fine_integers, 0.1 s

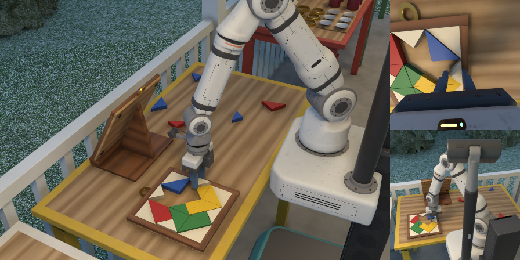R 370 254 42, -1 0 -100, -6 -100 0, 33. Base. Camera -35 1140 960, 34 -73 -60, -91 -42 -1
37047,25410,4241,-31367,881,89,3303,0,0,0

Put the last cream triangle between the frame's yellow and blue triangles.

37144,25456,3920,-31360,880,71,2903,-4,0,-1
